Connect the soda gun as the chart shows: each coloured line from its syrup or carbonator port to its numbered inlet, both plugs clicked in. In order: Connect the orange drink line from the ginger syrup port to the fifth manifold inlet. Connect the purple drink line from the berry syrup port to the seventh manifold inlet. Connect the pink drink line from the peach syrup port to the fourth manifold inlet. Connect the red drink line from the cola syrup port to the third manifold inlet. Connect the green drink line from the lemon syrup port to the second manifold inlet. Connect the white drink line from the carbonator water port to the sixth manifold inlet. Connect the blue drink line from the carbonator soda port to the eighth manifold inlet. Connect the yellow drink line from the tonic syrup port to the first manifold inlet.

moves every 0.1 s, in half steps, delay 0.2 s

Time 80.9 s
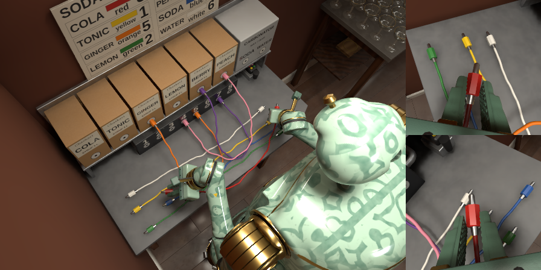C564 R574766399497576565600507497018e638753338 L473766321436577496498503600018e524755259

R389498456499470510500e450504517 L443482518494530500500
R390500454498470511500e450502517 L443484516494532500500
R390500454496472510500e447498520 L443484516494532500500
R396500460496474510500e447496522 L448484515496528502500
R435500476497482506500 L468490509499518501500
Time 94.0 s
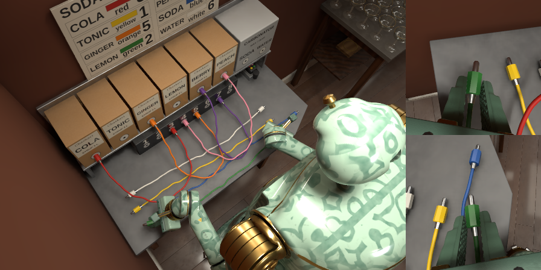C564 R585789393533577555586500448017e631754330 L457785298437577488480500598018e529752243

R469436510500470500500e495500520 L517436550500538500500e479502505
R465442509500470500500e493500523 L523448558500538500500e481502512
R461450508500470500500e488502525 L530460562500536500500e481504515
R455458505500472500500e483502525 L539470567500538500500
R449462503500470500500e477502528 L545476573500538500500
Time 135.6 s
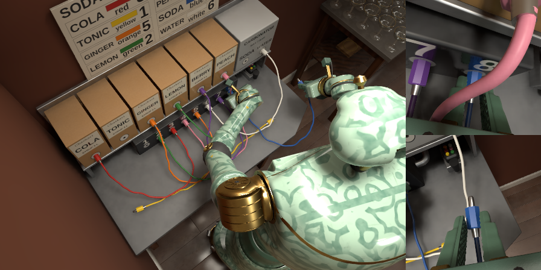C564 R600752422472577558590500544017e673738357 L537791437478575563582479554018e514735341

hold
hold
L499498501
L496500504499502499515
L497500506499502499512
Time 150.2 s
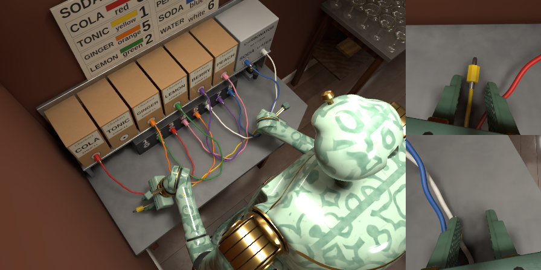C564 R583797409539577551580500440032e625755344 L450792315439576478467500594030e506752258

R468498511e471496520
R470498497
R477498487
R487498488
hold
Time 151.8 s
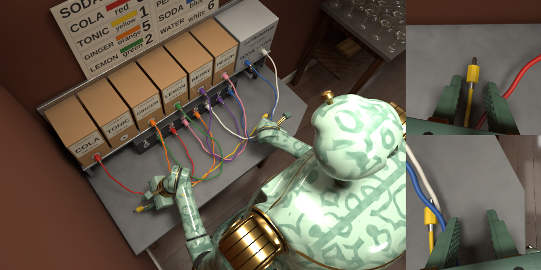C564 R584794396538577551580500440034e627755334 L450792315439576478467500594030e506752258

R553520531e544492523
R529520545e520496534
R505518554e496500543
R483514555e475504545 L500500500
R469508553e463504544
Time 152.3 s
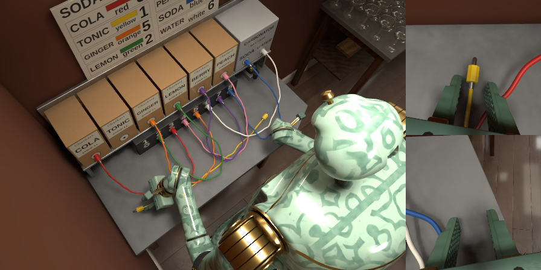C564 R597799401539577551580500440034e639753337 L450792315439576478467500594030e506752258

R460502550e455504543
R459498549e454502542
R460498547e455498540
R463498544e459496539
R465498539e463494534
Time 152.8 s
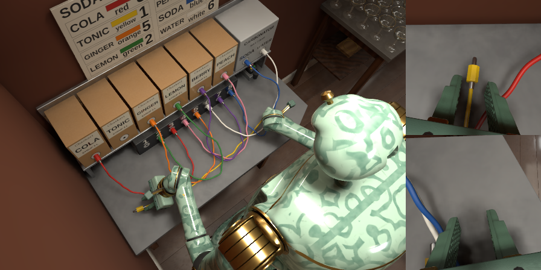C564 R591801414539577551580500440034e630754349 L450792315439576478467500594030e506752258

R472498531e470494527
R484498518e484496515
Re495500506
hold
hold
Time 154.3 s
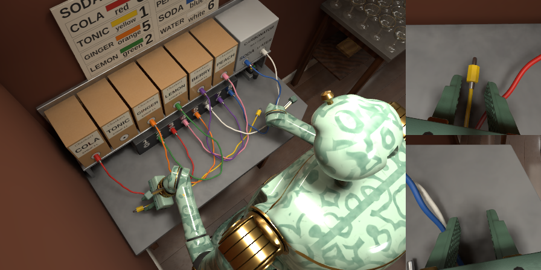C564 R594799417537577552582500442034e635753351 L450792315439576478467500594030e506752258

R524496500
R510498501
hold
hold
hold
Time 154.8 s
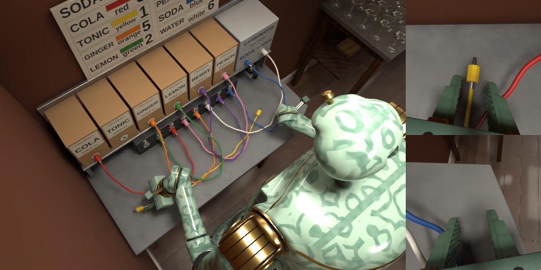C564 R603799417537576553582500443034e644751349 L450792315439576478467500594030e506752258

R495500517
R491498537
R487490545
R482482543
R476472535e474500528
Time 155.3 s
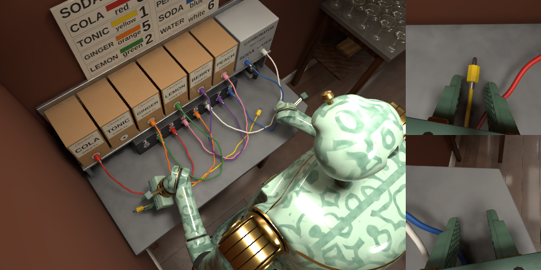C564 R602798422537576553582500443034e642751352 L450792315439576478467500594030e506752258

R472464528e472500525
R465462527e463502523
R459468528e454500523
R449478527500498500500
R442486523500494500500
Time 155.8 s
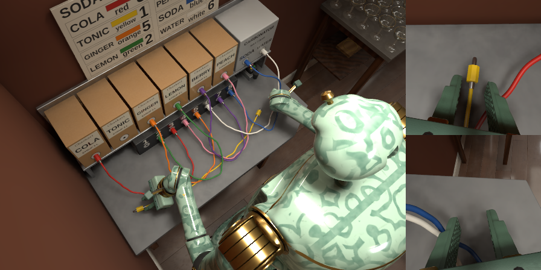C564 R595790431537576553582500443033e634751359 L450792315439576478467500594030e506752258

R440494513500492500500
R441500500501490501500
R444504479500490503500
R451506461500492500500e482504487
R457508455500492500500
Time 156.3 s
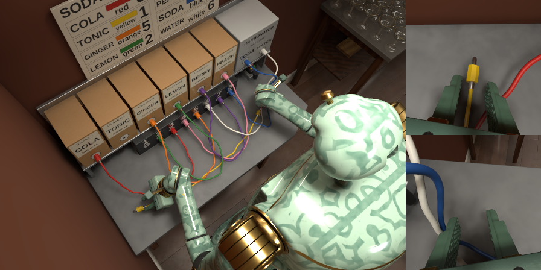C564 R581788435534576555585500447033e621750364 L450792315439576478467500594030e506752258

R458510454500492500500
R465516452
R474518455500498500500
R478520459
R484518467
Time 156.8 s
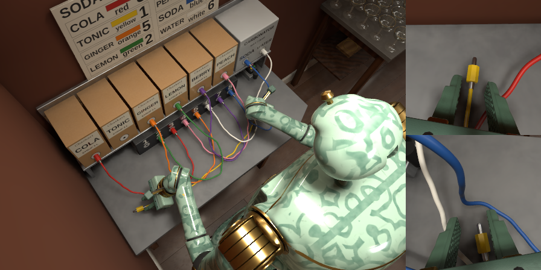C564 R568792422531577557588499453034e616752359 L450792315439576478467500594030e506752258

R493512481
hold
hold
hold
hold
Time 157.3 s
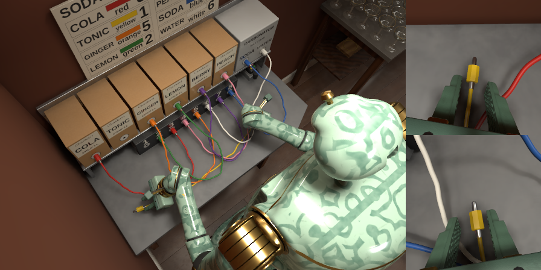C564 R566795417531576557588500453034e614753354 L450792315439576478467500594030e506752258

hold
R500506497500502500494 L491510498
R501514496499506501500 L481522494501498499503
R500520497 L478530491
R503522500500502500500e505498510 L480532493e477492493
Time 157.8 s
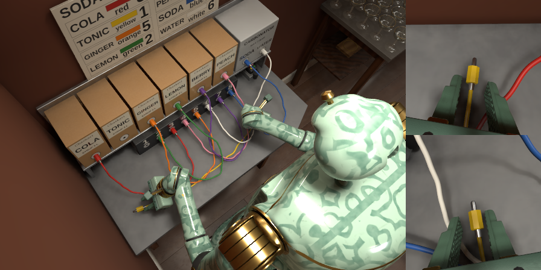C564 R566796417531577556588500452028e614753354 L449793314439576478466500594030e506752258

R504520501 L486530495500500500496e478494494
R501518501 L491524498
R500512500
R500504500 L500502500
L501500499
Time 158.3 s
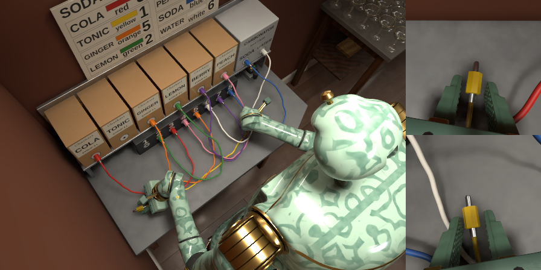C564 R566801417532577556587500450028e614753356 L445801313440577478466500594029e501751257

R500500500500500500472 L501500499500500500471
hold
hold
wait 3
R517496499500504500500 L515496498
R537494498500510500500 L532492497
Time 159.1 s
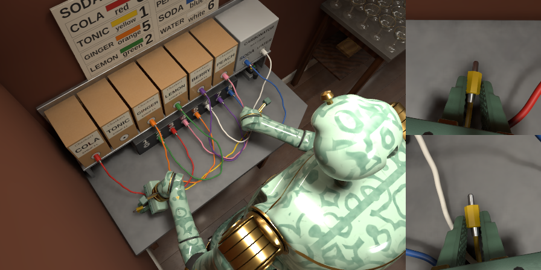C564 R566801417532577556587500450017e614753356 L445801313440577478466500594018e501751257

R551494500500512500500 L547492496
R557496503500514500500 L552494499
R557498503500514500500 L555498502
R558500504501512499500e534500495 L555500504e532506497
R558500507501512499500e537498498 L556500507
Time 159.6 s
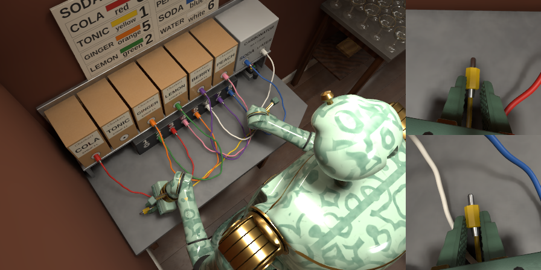C564 R576800417536577553582500443017e619754353 L454800312440577478466500594019e507752255

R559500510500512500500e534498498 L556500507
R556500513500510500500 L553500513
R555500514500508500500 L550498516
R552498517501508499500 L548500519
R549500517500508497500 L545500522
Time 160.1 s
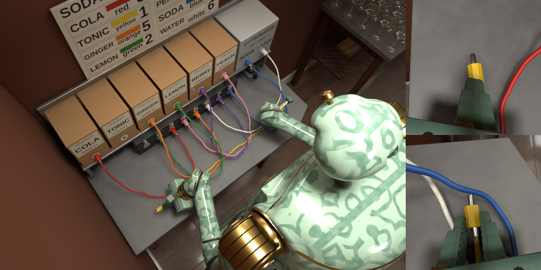C564 R591801419541577549576501435017e628754352 L468799315440577478466500594000e517754256

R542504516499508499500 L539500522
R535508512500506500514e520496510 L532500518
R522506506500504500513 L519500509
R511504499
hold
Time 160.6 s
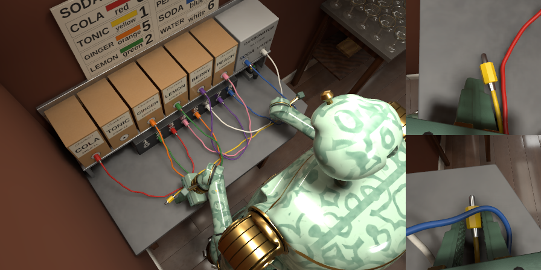C564 R602801423545577546571500430030e634753353 L480800320440577478466500594000e525755261

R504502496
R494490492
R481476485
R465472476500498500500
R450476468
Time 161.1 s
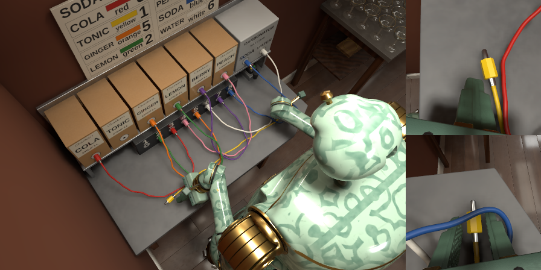C564 R603800423545577546571500429030e634753353 L480800320440577478466500594000e526755261

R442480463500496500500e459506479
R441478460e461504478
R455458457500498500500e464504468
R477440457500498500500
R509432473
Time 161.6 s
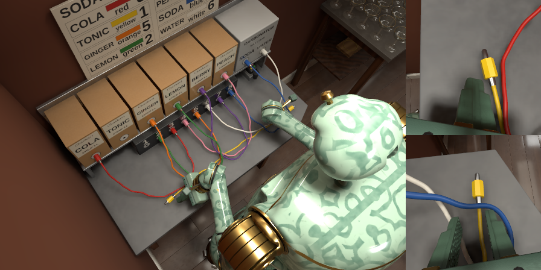C564 R590793415544577546573500431030e625754347 L480800320440577478466500594000e526755261

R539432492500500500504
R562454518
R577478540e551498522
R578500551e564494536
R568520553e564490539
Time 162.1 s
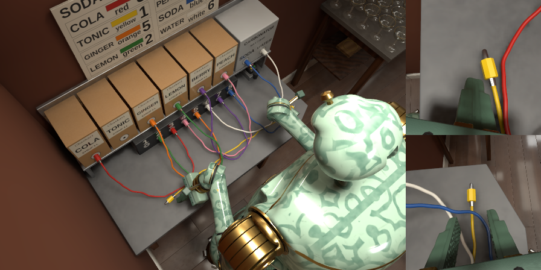C564 R594778411543577547573501432034e624755340 L480800320440577478466500594000e526755261

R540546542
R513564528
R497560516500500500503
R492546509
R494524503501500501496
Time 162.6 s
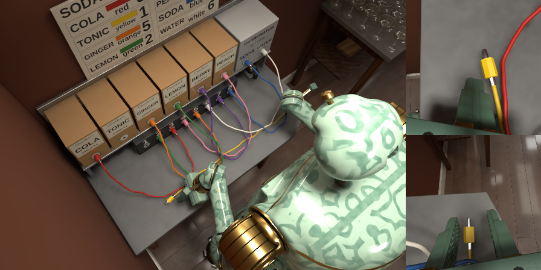C564 R608786422544577547573500432034e637753349 L481800320440577478466500594000e526755261

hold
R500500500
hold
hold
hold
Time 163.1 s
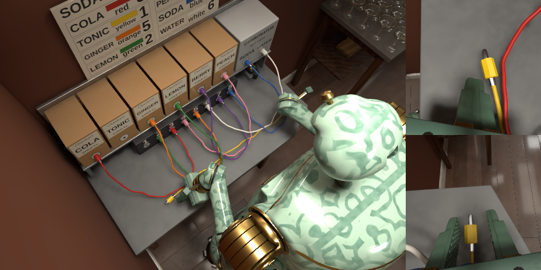C564 R607792424544577547573501432033e638753350 L480800320440577478466500594000e526755261

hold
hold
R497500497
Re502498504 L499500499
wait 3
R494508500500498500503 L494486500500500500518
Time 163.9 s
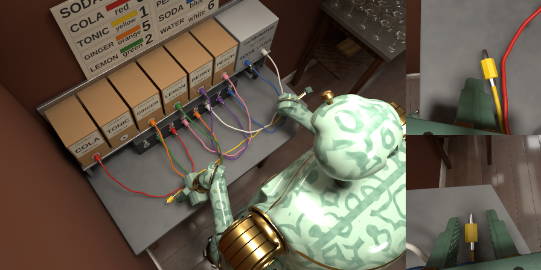C564 R606792423544577547573501432033e638752351 L480800320440577478466500594000e525755261

R489516501 L486474504500498500528e495500509
R487520502500498500495 L476480508500492500500e490500520
R489522501 L469494510500488500503
R490522499 L472506507500490500500
R493520496 L477514501500494500500
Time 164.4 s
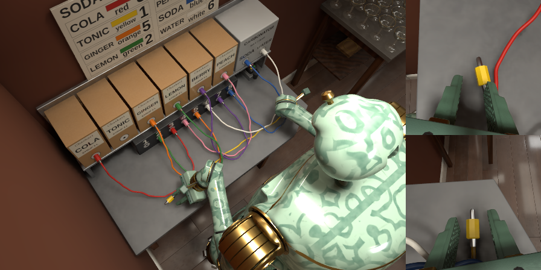C564 R605795424543577548574500433031e637752352 L477796321440577476463500593028e524755263

R496518496 L486518498
R497516497 L493520496
R499510499 L497514497
hold
hold
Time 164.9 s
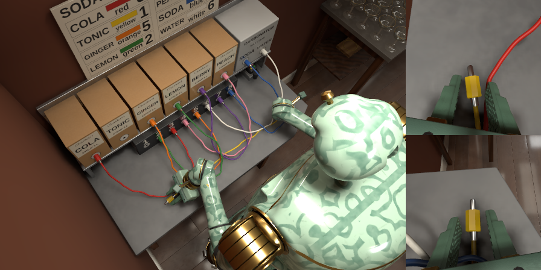C564 R603801423543577548574500433031e636752352 L472800321442577473458500591031e521755266

R501498499499500499469 L500498500500500500469
hold
hold
hold
hold
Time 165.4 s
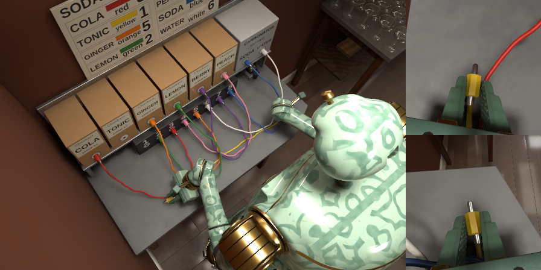C564 R603801423543577547574499433017e636752352 L472801321442577473458500591018e521755266

hold
hold
R500500500501500501514
R500500500501500501509
R500500500
hold
